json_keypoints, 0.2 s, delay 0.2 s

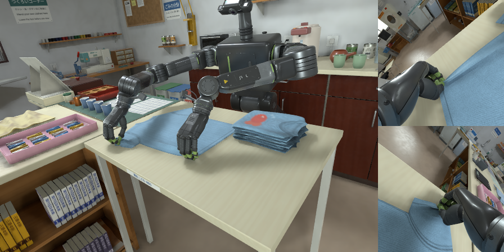R 739 -214 14, 0 0 -100, 100 -6 0, 0, tips 16 54 115, 20 60 123, 4 59 122, -12 63 122, -28 66 109. L 677 97 14, 0 0 -100, -100 6 0, 0, tips 16 -49 118, 20 -60 124, 4 -58 122, -12 -62 122, -28 -64 109. Base. Camera 1166 540 404, -68 -61 -40, -62 77 -11
{"right": {"points": [738.6, -213.4, 134.3, 728.8, -213.0, 14.2, 748.8, -214.2, 14.3], "thumb": [15.6, 54.0, 114.5], "index": [20.3, 60.3, 123.3], "middle": [4.1, 59.1, 121.7], "ring": [-12.4, 63.3, 121.8], "little": [-27.8, 65.6, 109.4]}, "left": {"points": [677.1, 96.9, 134.0, 667.2, 97.6, 14.0, 687.1, 96.3, 14.0], "thumb": [16.1, -48.7, 117.8], "index": [20.4, -59.7, 123.6], "middle": [4.1, -57.9, 121.9], "ring": [-12.3, -61.6, 121.7], "little": [-27.8, -63.6, 109.3]}, "base": [0.0, 0.0, 0.000]}

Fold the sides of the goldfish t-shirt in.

{"right": {"points": [732.3, -213.2, 133.2, 722.2, -212.9, 13.2, 742.2, -214.1, 13.2], "thumb": [18.9, 67.3, 108.1], "index": [19.8, 41.2, 116.7], "middle": [4.5, 50.9, 120.3], "ring": [-12.4, 55.9, 121.8], "little": [-27.9, 58.9, 109.4]}, "left": {"points": [672.7, 96.5, 133.0, 662.7, 97.2, 13.0, 682.7, 95.9, 13.0], "thumb": [19.7, -68.5, 107.6], "index": [20.0, -40.9, 116.9], "middle": [4.5, -50.9, 121.2], "ring": [-12.4, -55.6, 121.8], "little": [-27.9, -57.6, 109.3]}}
